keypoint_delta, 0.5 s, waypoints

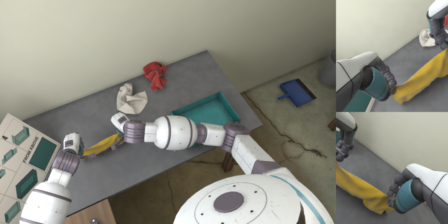R -261 1153 600, -8 99 12, -53 -14 84, 0, tips 22 51 152, 30 69 154, 6 69 154. L -445 1153 507, -5 99 14, 36 14 -92, 0, tips 22 -52 152, 29 -69 154, 6 -65 152. Base. Camera 2007, -3 85 52, 100 4 0

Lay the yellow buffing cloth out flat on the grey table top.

R542557416480495531476485537t502520492i499486494m501494497 L540555415488495537485485543t503480492i500516494m500503499 B500500500
